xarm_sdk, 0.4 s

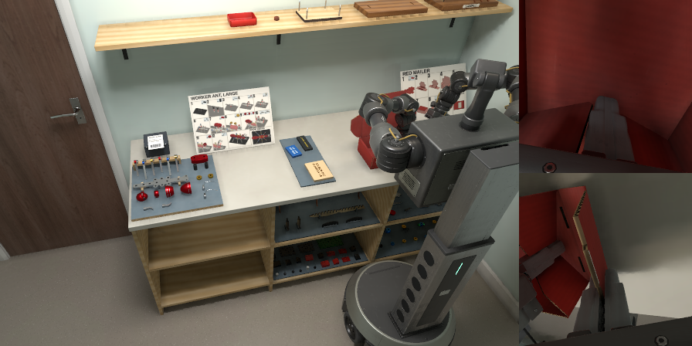R 487 -257 914, -13 36 -92, -4 -93 -35, 2. L 490 -139 831, -1 -20 -98, 100 -4 0, 0. Base. Camera -801 983 2037, 72 -20 -66, -27 -96 0
right.set_servo_cartesian([487.2, -257.2, 914.1, -159.1, 8.0, 0.4])
right.set_gripper_position(18)
left.set_servo_cartesian([489.8, -139.1, 830.9, 179.8, 11.8, 87.4])
left.set_gripper_position(0)
base.move(0.0, 0.0, 0.0)

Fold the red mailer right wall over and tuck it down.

right.set_servo_cartesian([487.2, -257.0, 914.8, -159.5, 8.2, 0.4])
right.set_gripper_position(1)
left.set_servo_cartesian([493.7, -69.6, 830.0, 179.9, 9.3, 87.5])
left.set_gripper_position(1)
